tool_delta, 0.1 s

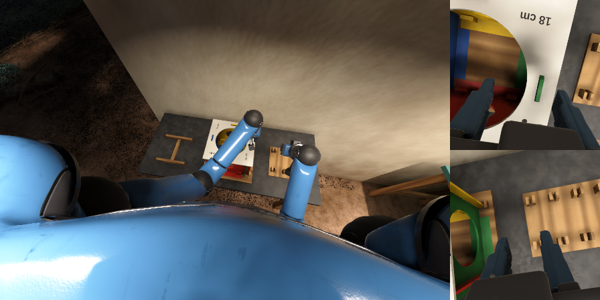R 302 652 335, 10 84 53, 98 0 -18, 36. L 119 685 421, 4 97 22, 98 0 -18, 70. Base. Camera 1725, 0 89 45, 100 0 0

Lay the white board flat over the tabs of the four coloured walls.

R500499500500500500500 L506459475501505500524 B500500500
